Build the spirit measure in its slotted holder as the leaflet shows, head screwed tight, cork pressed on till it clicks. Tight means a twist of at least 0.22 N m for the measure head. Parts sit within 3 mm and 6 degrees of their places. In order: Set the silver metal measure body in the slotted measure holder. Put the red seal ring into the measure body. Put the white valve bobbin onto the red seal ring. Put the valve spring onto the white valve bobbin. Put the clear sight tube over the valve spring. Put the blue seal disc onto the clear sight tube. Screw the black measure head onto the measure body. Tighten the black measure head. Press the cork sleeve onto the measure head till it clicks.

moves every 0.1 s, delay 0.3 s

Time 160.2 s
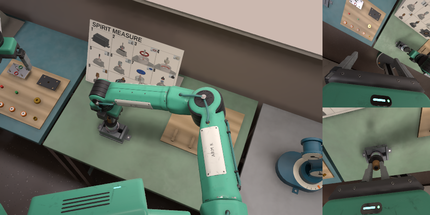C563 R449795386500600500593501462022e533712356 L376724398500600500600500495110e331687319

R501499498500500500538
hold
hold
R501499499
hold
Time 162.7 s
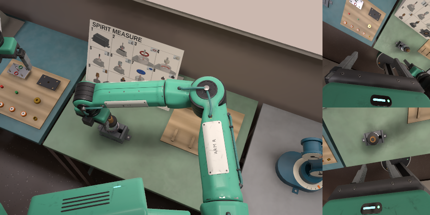C563 R443772370500600500592500462060e533699357 L376724398500600500600500495110e331687319

hold
hold
hold
hold
hold
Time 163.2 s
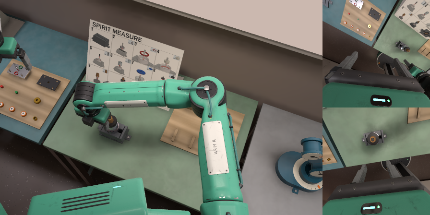C563 R443772370500600500592500462060e533699357 L376724398500600500600500495110e331687319

done
